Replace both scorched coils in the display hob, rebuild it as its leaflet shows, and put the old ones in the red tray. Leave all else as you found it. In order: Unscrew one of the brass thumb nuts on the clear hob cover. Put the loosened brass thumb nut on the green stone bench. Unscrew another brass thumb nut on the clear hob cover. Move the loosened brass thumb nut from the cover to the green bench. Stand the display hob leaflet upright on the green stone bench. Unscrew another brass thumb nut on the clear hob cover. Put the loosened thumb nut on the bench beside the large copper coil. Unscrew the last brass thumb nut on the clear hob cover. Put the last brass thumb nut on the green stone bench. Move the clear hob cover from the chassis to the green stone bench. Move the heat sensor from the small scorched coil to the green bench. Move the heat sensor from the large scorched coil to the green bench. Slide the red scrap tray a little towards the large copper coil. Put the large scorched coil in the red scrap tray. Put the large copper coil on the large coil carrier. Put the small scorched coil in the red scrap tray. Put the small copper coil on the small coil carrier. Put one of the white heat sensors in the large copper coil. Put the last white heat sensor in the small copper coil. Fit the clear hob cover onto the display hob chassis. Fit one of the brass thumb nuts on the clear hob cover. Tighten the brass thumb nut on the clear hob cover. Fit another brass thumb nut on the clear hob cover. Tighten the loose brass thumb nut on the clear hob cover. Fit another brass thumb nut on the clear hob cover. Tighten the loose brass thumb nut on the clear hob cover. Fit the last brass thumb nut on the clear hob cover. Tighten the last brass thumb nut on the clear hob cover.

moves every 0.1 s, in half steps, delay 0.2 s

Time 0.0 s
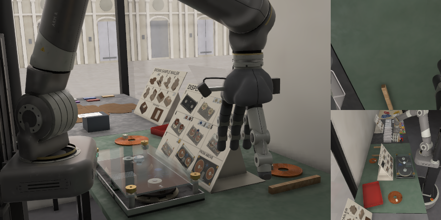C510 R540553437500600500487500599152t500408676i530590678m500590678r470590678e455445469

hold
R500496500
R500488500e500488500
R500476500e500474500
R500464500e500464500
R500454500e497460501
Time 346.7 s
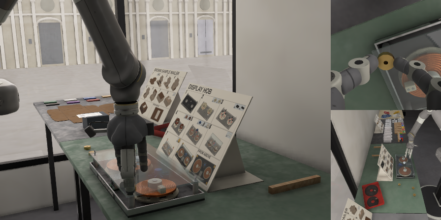C510 R475582475500600500518500598021t500477676i530607671m500521677r470605671e429428495

R500500500500610500500r500496502
R500500500500608500500r500495502
R500500500500608500500i500497501r500495502
R499500502500608500500
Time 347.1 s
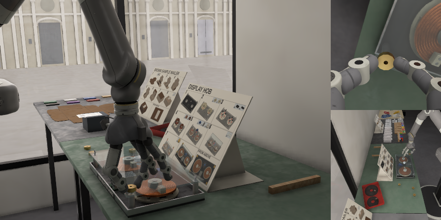C510 R475582475500600500586500551021t500477676i530600674m500521677r470598675e432429504

R499500502500608500500i500497501e517512553
R498500499500608500500i500496501
R500500500500608500500
R500500500500610500500
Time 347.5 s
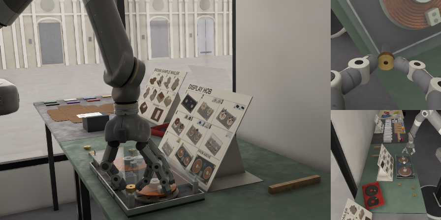C510 R475582475500600500595500469021t500477676i530596675m500521677r470595676e436431515

R497500501500610500500
R499500502500608500500
R500500500500608500500
R498500499500608500500
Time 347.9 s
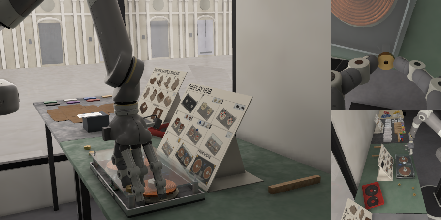C510 R475582475500600500540500408021t500477676i530594676m500521678r470595676e440436526

R500500500499608502500e518538560
R500500500499610502500
R499502502498608499500
R497500501498608499500
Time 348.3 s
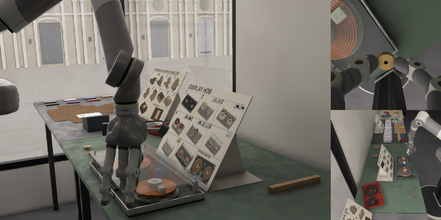C510 R475582475500600500457500410021t500477676i530594676m500521678r470595676e443444538

R498500499500608500500
R500502500500608500500
R500502500500608500500
R499500502500606500500
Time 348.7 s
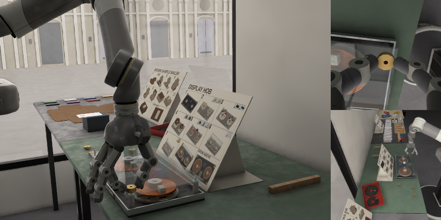C510 R475582475500600500404500473021t500477676i530594676m500521678r470595676e445453548

R499500502500604500500
R500502500500604500500
R500502500500604500500
R500500500500604500500e503552530
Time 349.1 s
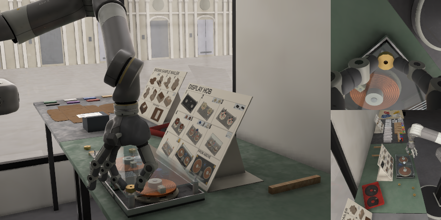C510 R475582475500600500414500552021t500477676i530594676m500521678r470595676e447463556

R500500500500600500500
R500500500500564500500
hold
hold
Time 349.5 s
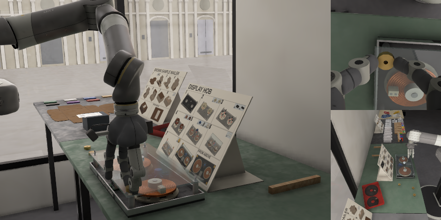C510 R475582475500600500466500594021t500477676i530594676m500521678r470595676e447473561

hold
R500500500500498500500t500505498m500491497
R500500500500494500500t500501500m500499500
R500500500500484500500t500499500m500501500
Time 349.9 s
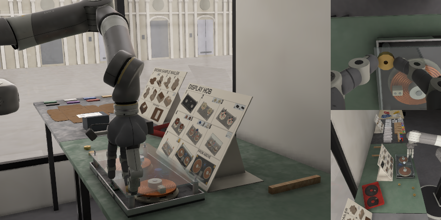C510 R475582475500600500466500594021t500477676i530594676m500521678r470595676e447473561

R500500500500468500500t500497500m500503500
R500500500500444500500t500496500m500503500
R498498499500420500500
R498498499500406500500i500511495r500511494
